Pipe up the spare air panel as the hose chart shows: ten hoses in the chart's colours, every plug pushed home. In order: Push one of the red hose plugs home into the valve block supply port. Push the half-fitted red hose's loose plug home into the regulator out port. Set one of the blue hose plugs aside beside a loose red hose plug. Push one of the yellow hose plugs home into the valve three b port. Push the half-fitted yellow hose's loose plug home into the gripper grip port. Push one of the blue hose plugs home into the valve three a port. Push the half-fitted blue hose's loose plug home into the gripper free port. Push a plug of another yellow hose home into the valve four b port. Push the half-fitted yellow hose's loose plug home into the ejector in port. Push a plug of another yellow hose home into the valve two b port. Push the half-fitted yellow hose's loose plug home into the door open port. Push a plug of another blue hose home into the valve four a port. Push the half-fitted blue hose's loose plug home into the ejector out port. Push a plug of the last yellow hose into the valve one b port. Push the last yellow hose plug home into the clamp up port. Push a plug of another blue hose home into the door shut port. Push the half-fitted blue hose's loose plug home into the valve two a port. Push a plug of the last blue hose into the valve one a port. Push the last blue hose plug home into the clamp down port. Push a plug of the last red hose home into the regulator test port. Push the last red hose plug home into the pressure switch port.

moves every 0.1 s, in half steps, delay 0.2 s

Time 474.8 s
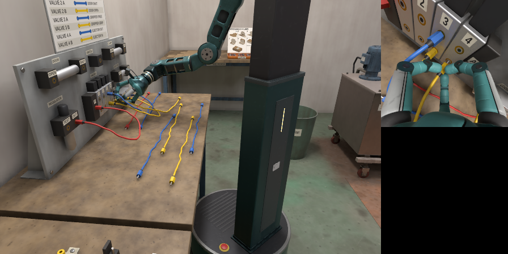C524 R416591535417553481483509598011t500485638i508505636m486508638e521542544

R496496500499502502500t500505497i498499498m506497496
R496496500500504504500t500507495i495497495m509495493
Rt500510493i491495492m513492490
R495496502i493496494
hold
R493496501i498499499m514492490
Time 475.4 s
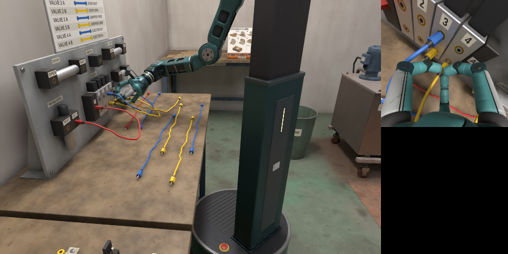C524 R416591535416552482484509598007t500485638i504502632m486508638e522542543

R491496501t500511493i499499500
R490496502
R488496504
R486496503
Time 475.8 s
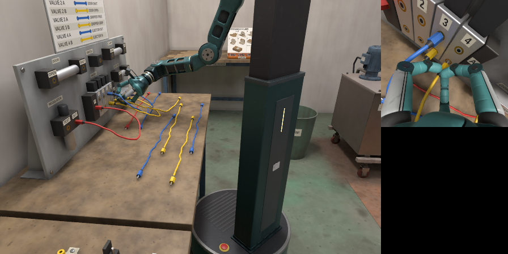C524 R416590535416552482484509598004t500485638i500500629m486508638e521542544

R486496503
R485496505
hold
hold
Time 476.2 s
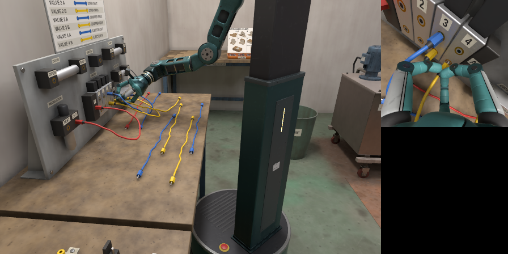C524 R416591534417552481484509598004t500485638i500500629m486508638e521542544

hold
hold
hold
hold
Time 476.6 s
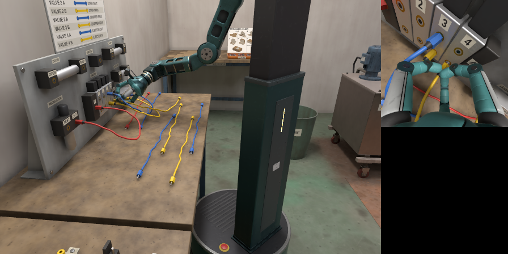C524 R415591535417552481484509598004t500485638i500500629m486508638e520541544

R488494504
R487492505
R485492505
R484492506500504504500
R482494506
hold
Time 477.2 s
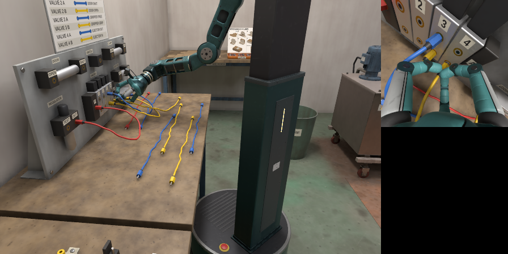C524 R415590535417552481484509598004t500485638i500500629m486508638e520541544

R483496504
hold
hold
hold
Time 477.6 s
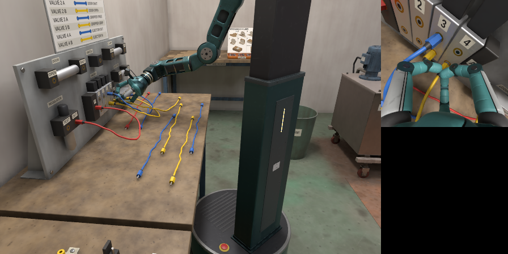C524 R415591535416551482484509598004t500486638i500500629m486508638e520541544

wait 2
R485494505500504504500t500514490i497498498m518490486
Ri496498498m519489486
R482492506502504505500t500515490m519489485
R480492507501506507500
R480490507501506507500
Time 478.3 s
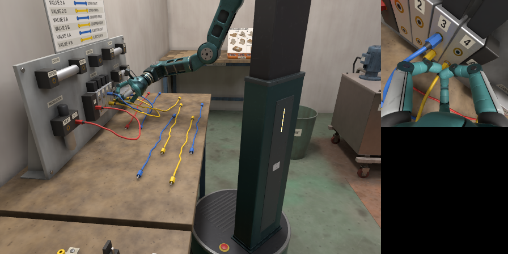C524 R415590535415550482484509598005t500486638i499499628m486508638e520542544

R477490508501506507500
R475490509
hold
R474488511
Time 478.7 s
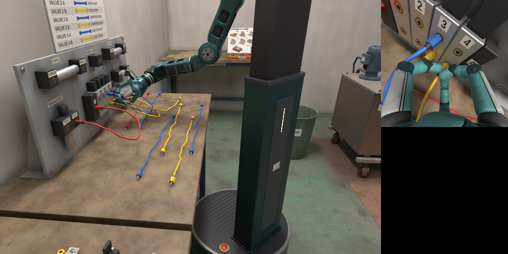C524 R415590534414548484486508599006t500486638i498499627m486508638e521542543

R472488510
R472488510
R472488510
hold
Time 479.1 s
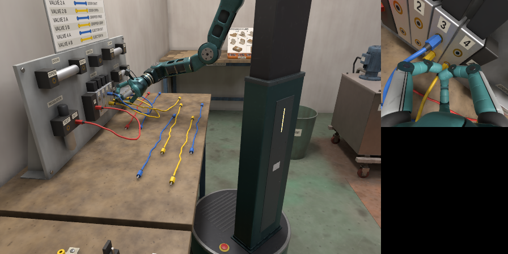C524 R414590534414548484486508599006t500486638i497498626m486508638e520542543

hold
R476490510
R481492509
R484494508
R487494505
R489494506
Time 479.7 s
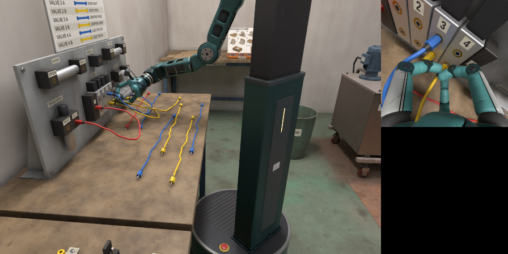C524 R414590534414548484486508599007t500486638i497498626m486508638e520542543

hold
hold
R491496505
R494498504
hold
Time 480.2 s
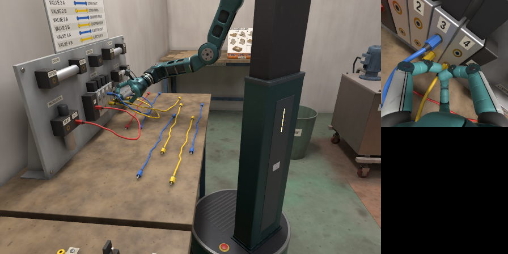C524 R414590535413547484486508599006t500486638i497498626m486508639e521542543

R494498504
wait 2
R500500500500500500500 B500500500
hold
Rt500516488i498499500m520488483
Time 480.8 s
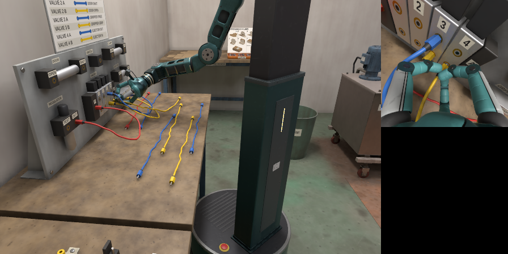C524 R414590535413547484486508599006t500486639i497498626m486508639e521542543

R497500501
R500500500500500500500
hold
hold
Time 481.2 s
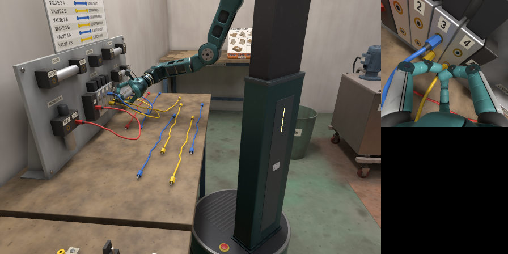C524 R414590534413547484486508599006t500486639i497498626m486508639e521542543

hold
Rt500516488i498499500m520488483
Rt500511491i504502504m515491488
Rt500502496i513507508m505497494
Rt500496498i519511510m499501497
Rt500495498i519511509m498501497
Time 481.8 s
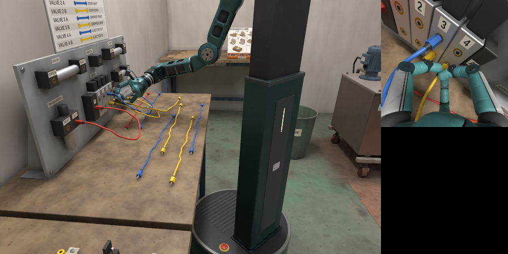C524 R414590534413547483485508599006t500486639i497498627m486508639e521542543

Rt500496498m498501498
Rt500497499i504503502
hold
Ri502501501
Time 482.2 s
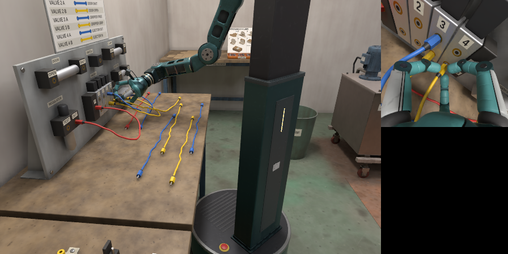C524 R414590535413547483485508599018t500482636i514508636m485509636e521542543

R496500500502502501500
R493498501502504501500m500500501
Ri503502502
R495500502t500500501
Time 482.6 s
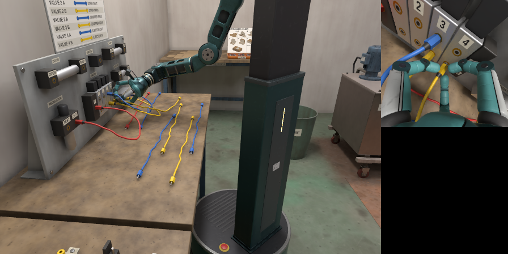C524 R414590535413546484486508599020t500481636i514508636m484509636e521542543

hold
Ri504502502
hold
R496498500t500501500
R497500501
R502500501501502503500i504502502
R507502499502502505500
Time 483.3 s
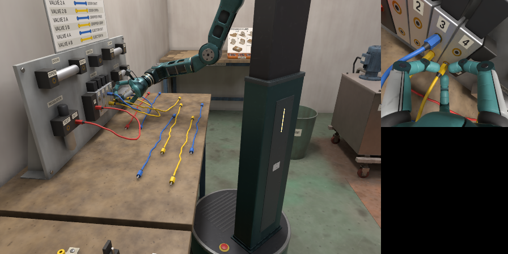C524 R415590535413546485487508599020t500481637i515509636m484509637e522542543

R510506496501502507500i501501501
R516510494501504507500i498499499
R514508493502504505500
R507504494
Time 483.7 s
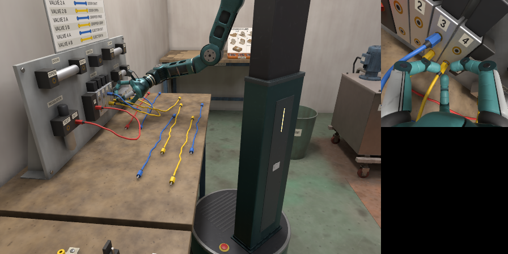C524 R416590535411543486488507599022t500482636i519511638m484509637e524543542

R503504497501500503500
hold
hold
hold
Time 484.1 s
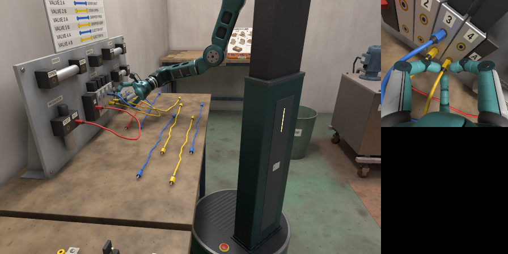C524 R418592534410541488489506599021t500482636i517510637m484509637e526544541

Ri499499500m501499500
Rt500505500i495497499m505497499
Rm505497500
Rt500500499i499499500m501500500
R498498499t500504497i493496496m507496496
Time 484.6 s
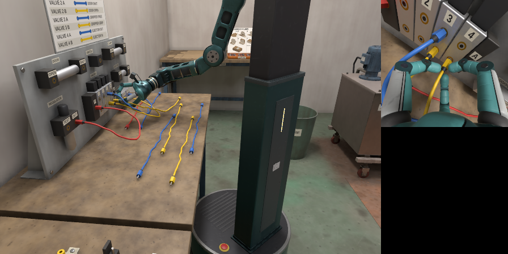C524 R418592534410541488489506599015t500484636i514508637m486508636e526544541

Rt500501500i499499500m501499500
Rt500504498i494497496m506496496
Rt500507496i491495493m510494492
Ri492495494m510494493
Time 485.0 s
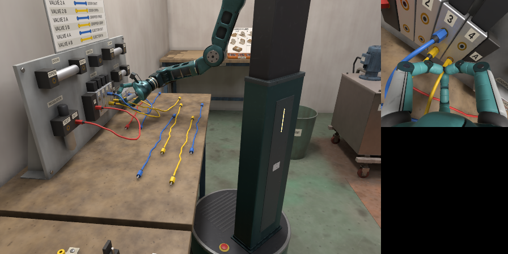C524 R418592534410541488489506599008t500487635i510506635m490506636e527544541

Rt500504498i496498498m507496495
R497500501t500501500i502501502m502499499
R493498501t500500501i502501503
R490498502m501499500
R486498503i502501503
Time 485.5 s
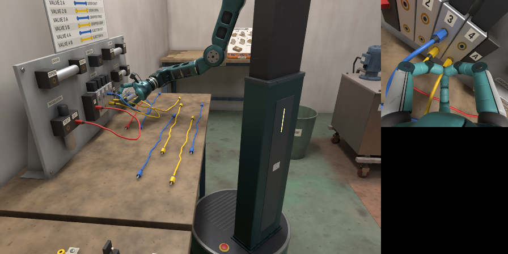C524 R418592534409541487489506599003t500488635i507504632m491505635e527544541

R479498504t500500501m501500500
R474498504i502501501
R470496505
R466496508i503502503
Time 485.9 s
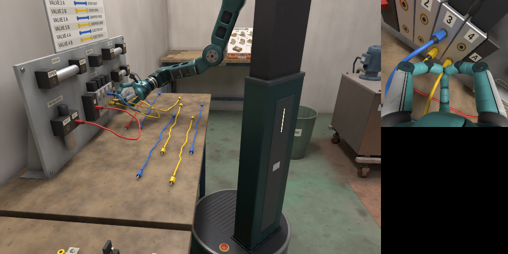C524 R417592534410541487488506599006t500487636i507504634m490506636e525543542

R466496508t500502500i501501502m503498499
R466494508t500504499i499499501m506497498
R474498504i497498500m507496497
R474496506t500505498i497498499
